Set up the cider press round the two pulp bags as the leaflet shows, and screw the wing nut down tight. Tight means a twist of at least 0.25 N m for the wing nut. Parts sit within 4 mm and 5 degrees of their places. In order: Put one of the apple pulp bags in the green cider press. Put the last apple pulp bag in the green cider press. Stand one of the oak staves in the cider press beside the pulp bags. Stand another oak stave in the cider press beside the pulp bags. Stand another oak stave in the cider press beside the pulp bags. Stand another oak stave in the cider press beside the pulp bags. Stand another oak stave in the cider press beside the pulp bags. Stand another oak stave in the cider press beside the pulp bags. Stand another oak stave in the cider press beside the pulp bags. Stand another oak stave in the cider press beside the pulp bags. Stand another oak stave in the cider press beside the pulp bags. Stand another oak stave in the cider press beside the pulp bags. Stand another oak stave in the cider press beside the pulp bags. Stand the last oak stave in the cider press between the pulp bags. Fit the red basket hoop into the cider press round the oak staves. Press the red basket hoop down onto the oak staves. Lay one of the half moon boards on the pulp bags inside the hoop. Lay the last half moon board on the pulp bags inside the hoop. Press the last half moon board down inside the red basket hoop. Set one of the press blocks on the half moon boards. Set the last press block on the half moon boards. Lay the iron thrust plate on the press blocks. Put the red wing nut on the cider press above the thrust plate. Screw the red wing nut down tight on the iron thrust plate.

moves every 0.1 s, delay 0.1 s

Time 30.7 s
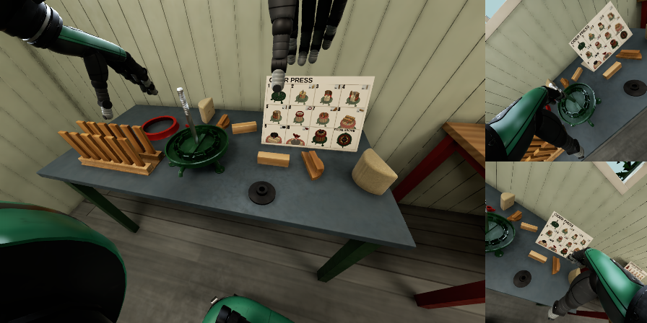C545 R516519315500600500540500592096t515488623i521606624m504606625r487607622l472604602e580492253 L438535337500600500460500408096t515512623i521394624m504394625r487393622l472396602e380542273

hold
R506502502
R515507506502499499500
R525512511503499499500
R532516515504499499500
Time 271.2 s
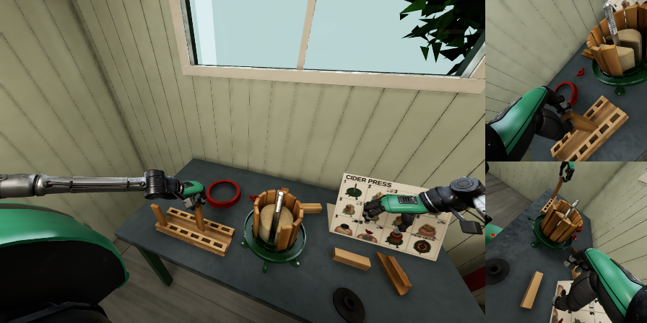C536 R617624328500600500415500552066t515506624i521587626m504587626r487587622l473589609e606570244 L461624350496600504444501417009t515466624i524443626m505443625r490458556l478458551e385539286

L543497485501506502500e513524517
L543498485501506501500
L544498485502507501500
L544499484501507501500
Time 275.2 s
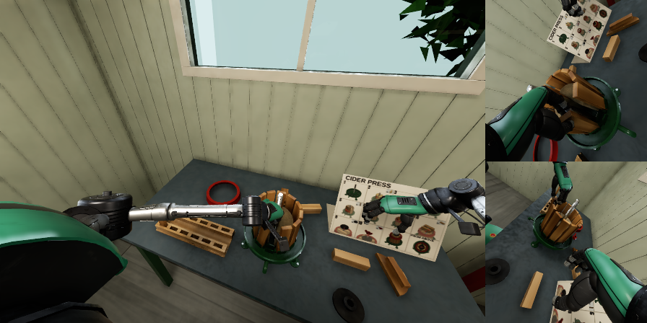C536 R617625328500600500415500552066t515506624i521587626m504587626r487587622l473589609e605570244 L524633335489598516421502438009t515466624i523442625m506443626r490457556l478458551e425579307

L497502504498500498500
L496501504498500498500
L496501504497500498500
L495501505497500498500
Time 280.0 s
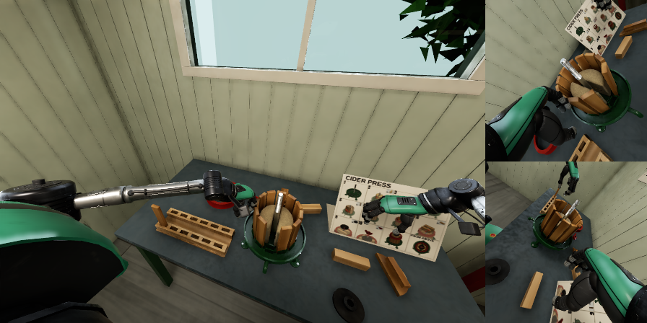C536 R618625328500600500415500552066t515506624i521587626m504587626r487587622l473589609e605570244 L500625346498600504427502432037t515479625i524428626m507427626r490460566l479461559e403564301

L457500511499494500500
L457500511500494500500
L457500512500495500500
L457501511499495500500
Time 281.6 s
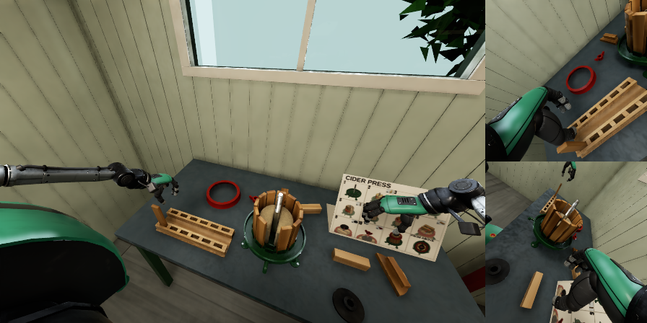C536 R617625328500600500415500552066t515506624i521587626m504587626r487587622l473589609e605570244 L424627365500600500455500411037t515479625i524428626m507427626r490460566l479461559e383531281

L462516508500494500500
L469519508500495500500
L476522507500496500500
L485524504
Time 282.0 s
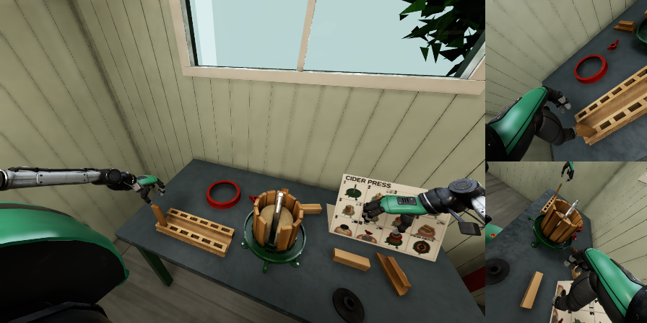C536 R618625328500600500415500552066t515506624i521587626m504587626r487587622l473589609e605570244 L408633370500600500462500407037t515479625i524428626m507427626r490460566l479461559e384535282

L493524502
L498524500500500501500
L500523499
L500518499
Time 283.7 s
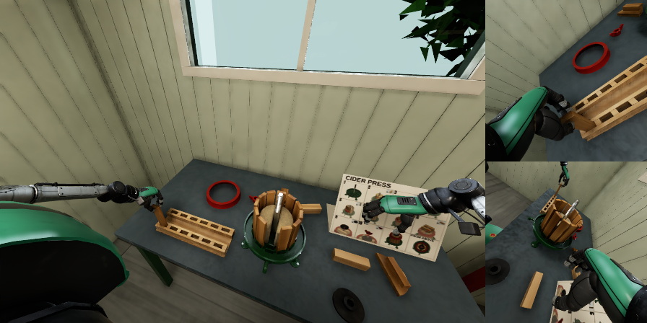C536 R617625328500600500415500552066t515506624i521587626m504587626r487587622l473589609e605570244 L404650371500600500464500407013t515468625i524441626m506441626r490460566l479461559e387545288

Lt501492498i499503499m500503498r500500499
Lt502483494i498505497m500506496r500500497l500500498
Lt503476491i497508495m499509495
Lt502479492r500500497l501500497
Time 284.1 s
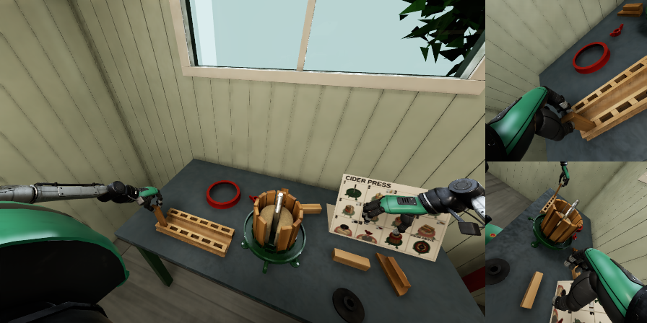C536 R617625328500600500415500552066t515506624i521587626m504587626r487587622l473589609e605570244 L404650371500600500464500407010t515468624i524443626m506443625r490460565l479461559e387545288

Lt502480493i498511496m499510496r500500497
Ll501499498
Lr500500497l500500498
hold
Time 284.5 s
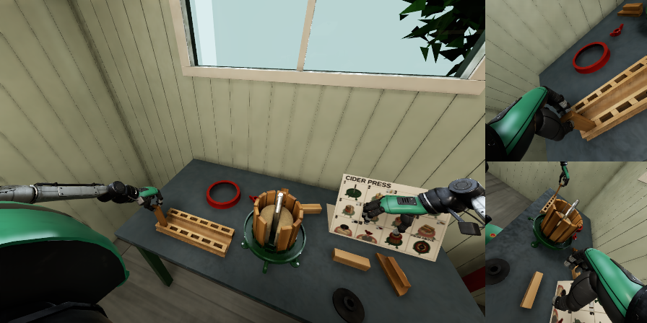C536 R617625328500600500415500552066t515506624i521587626m504587626r487587622l473589609e605570244 L404650371500600500464500407009t515466624i524442625m505443625r490460561l479461555e387545288

L500498500r500499497l500500498
L500491500
L499482501
L499474500t501480493r500499498l500499498
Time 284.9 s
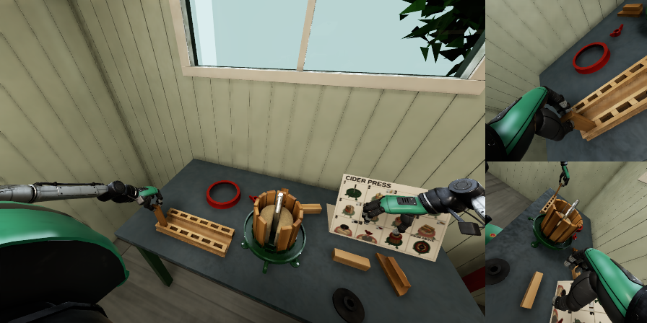C536 R617625328500600500415500552066t515506624i521587626m504587626r487587622l473589609e605570244 L404649371500600500464500407009t515466624i524442625m505443625r490459558l479460553e386544287

L499468499
L501466499
L503467500r499499499l500499499
L510473497
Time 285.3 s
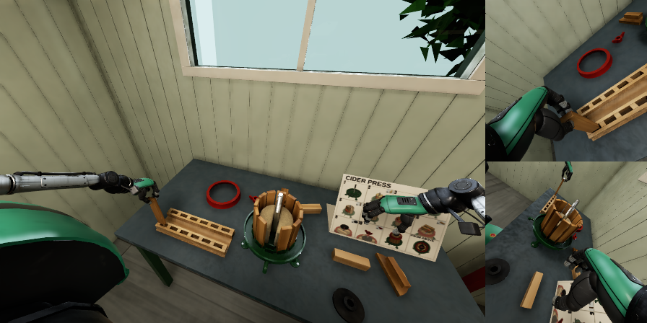C536 R617625328500600500415500552066t515506624i521587626m504587626r487587622l473589609e605570244 L404636371500600500464500407009t515466624i524443625m505443625r490458557l479459551e384536283

L519480493501500500500
L529488488
L536494485502500500500
L539497483
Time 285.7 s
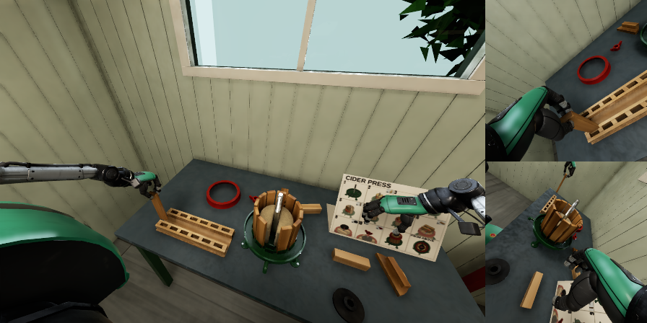C536 R618625328500600500415500552066t515506624i521587626m504587626r487587622l473589609e605570244 L411627368499600501464501407009t515467624i524443625m505443625r490457556l478459551e383529280

L539498482502500499500
L540498482
L541498483502500500500
L542497483503500500500
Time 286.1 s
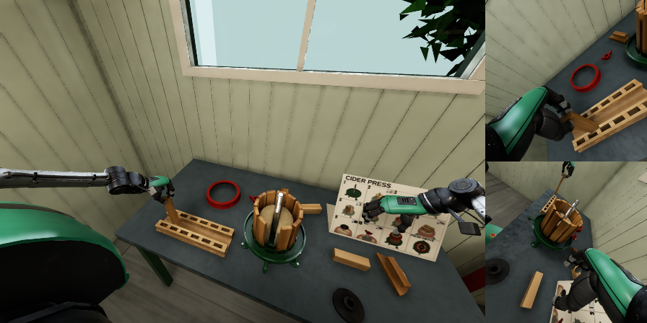C536 R617625328500600500415500552066t515506624i521587626m504587626r487587622l473589609e605570244 L428626360500600504464504407009t515466624i524443625m505443625r490457556l478459551e383528279

L543497483
L542498483502500500500
L541500483502500500500
L541499483502500500500
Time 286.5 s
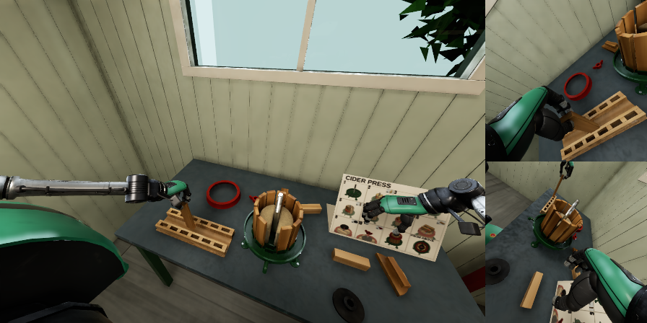C536 R617625328500600500415500552066t515506624i521587626m504587626r487587622l473589609e605570244 L447625353500600508464507407009t515466624i524443625m505443625r490457556l478459551e383532280

L541498482502500501500
L542498482503500501500
L543499483
L543499483502500500500
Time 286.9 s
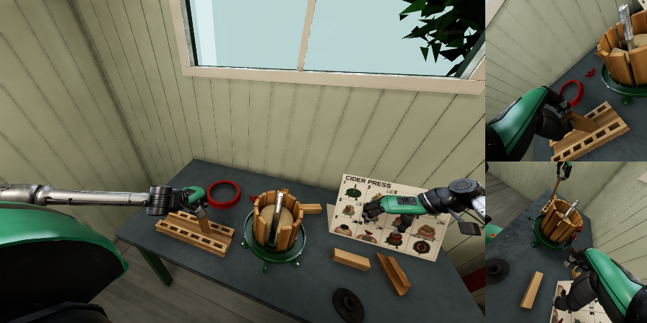C536 R617625328500600500415500552066t515506624i521587626m504587626r487587622l473589609e605570244 L465624345499599511464510407009t515466624i524443625m505443625r490457556l478459551e386541286

L543500484502500500500e519529522
L542500483502500500500
L542498483503501500500
L541499482
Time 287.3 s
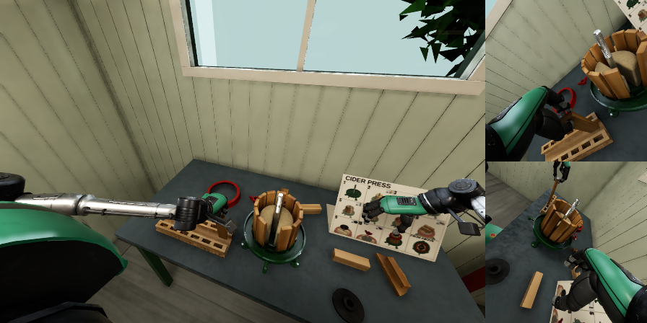C536 R618625328500600500415500552066t515506624i521587626m504587626r487587622l473589609e605570244 L483625338499599515464513408009t515466624i524443625m505443625r490457556l478459551e394554296

L540499483502500500500
L540499482503500501500e536530518
L541499481503500501500
L541500480
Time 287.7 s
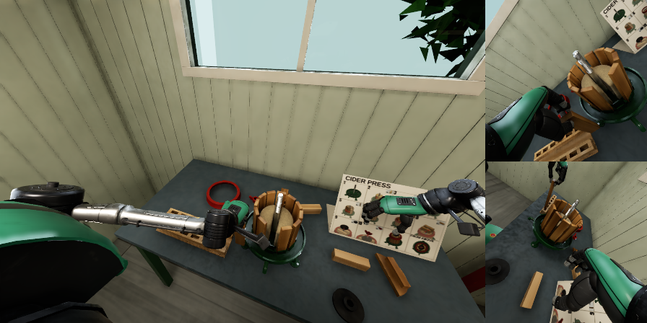C536 R617625328500600500415500552066t515506624i521587626m504587626r487587622l473589609e605570244 L501624330499598518464516408009t515466624i524443625m505443625r490457556l478459551e408568303

L539501480502500500500
L534501484
L529501490502500500500e533514506
L524502496
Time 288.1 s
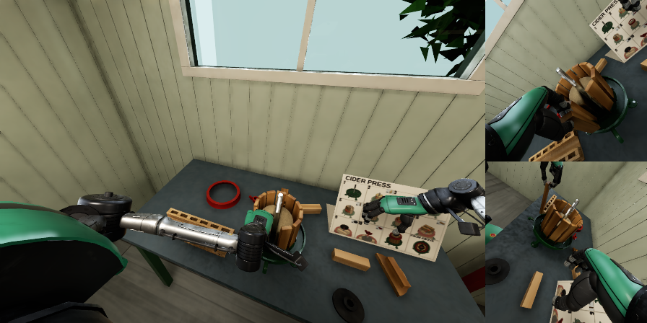C536 R617625328500600500415500552066t515506624i521587626m504587626r487587622l473589609e605570244 L518625322498598521464519409009t515466624i524443625m505443625r490457556l478459551e425580306

L519502501
L514501502
L510501501
L505500501
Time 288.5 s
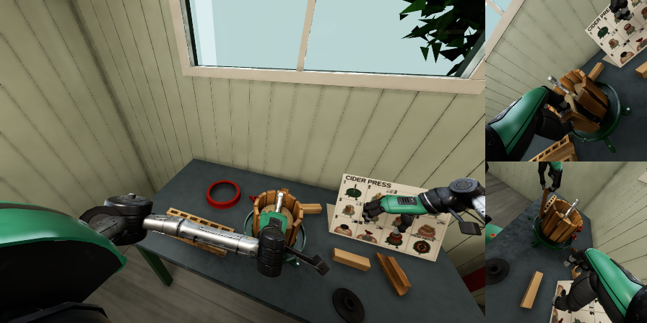C536 R617624328500600500415500552066t515506624i521587626m504587626r487587622l473589609e605570244 L526625321498598522464520409009t515466624i524443625m505443625r490457556l478459551e435582308

hold
hold
hold
L501501501
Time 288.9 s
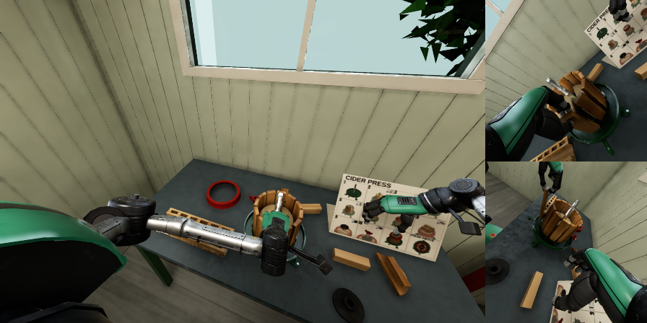C536 R617624328500600500415500552066t515506624i521587626m504587626r487587622l473589609e605570244 L528625322498597522464520409009t515466624i524443625m505443625r490457556l478459551e436583308

L502501503501500500500
L502501504502499501500
L502501504
L503502504501500501500
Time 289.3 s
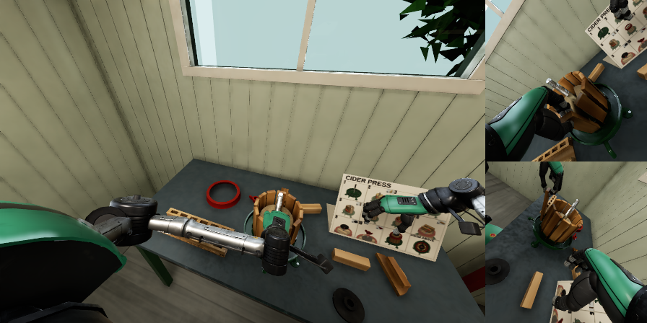C536 R617624328500600500415500552066t515506624i521587626m504587626r487587622l473589609e605570244 L528626323497597524464521409009t515466624i524443625m505443625r490457556l478459551e437583308

L502502505
L501503505501500500500
L500503504
L500504501
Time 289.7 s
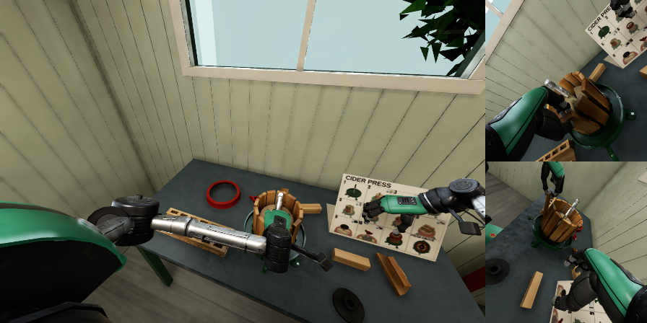C536 R617624328500600500415500552066t515506624i521587626m504587626r487587622l473589609e605570244 L529627325496597525464522409009t515466624i524443625m505443625r490457556l478459551e438583308

L499505501
L500505501
L500505501
L500505500
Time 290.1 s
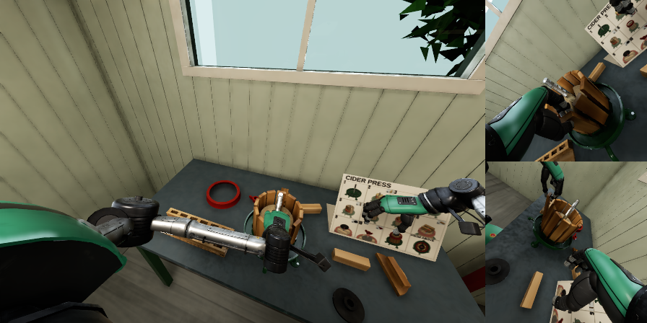C536 R617624328500600500415500552066t515506624i521587626m504587626r487587622l473589609e605570244 L529629326497597525464522409009t515466624i524443625m505443625r490457556l478459551e438583308

L500505500
L500505499
L501504499
L503503498
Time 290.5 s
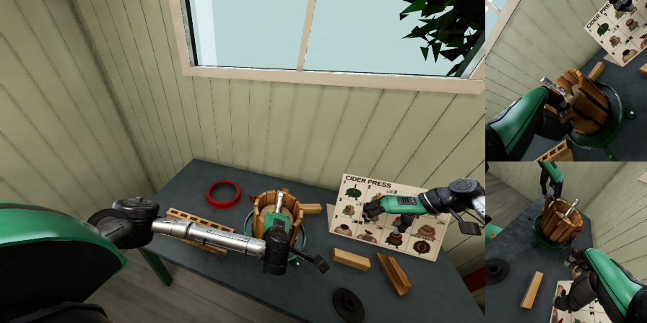C536 R617624328500600500415500552066t515506624i521587626m504587626r487587622l473589609e605570244 L529631326497597525464522409009t514466624i524443625m505443625r490457556l478459551e438584307

L504502499
L503501499e504498502
L501500500
L500500502499500499500
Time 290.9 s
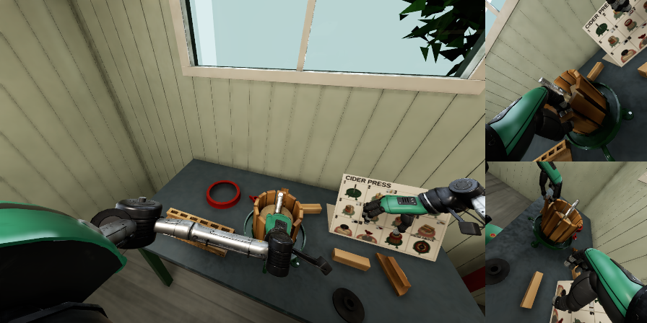C536 R617625328500600500415500552066t515506624i521587626m504587626r487587622l473589609e605570244 L531632325496597525464522409009t514466624i524443625m505443625r490457556l478459551e439584307

L498501504497500498500
L497502504496500498500
L500500497501500501500
L501501494
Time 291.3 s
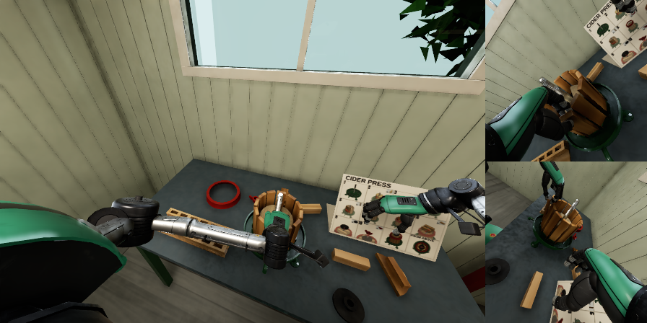C536 R617625328500600500415500552066t515506624i521587626m504587626r487587622l473589609e605570244 L530632327498597522465520409009t514465624i524442625m506441626r490457556l478459551e438583307

Lt501483494i498513495m500513494r500499500
hold
hold
hold
L498499500496501499500
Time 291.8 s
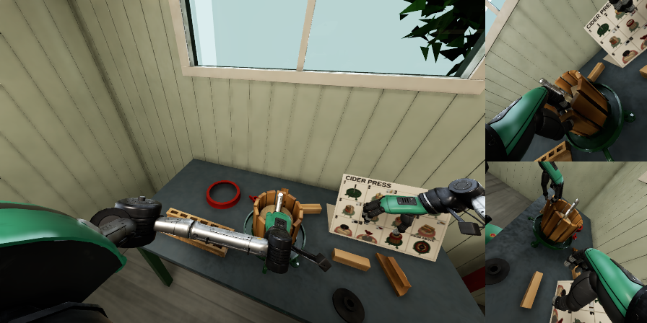C536 R617625328500600500415500552066t515506624i521587626m504587626r487587622l473589609e605570244 L531632326497597525464522409009t515464624i525441626m506441626r490457556l478459551e439584307

L498496505493501498500
L498495508492500498500
L498495509493500499500
L499497506496500499500
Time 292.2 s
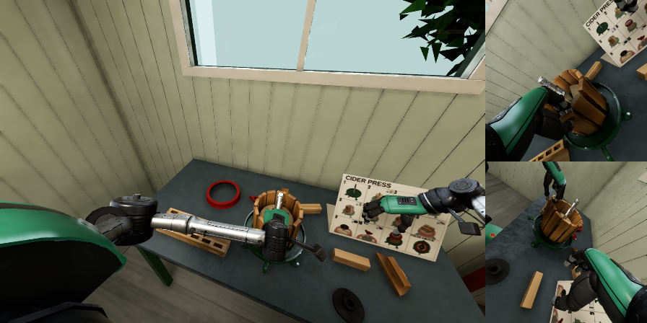C536 R617625328500600500415500552066t515506624i521587626m504587626r487587622l473589609e605570244 L530631328499599517464515408009t515466624i525443625m506442626r490457556l478459551e437582308

L499499503
Lt502480493i497510496m499511495
hold
hold
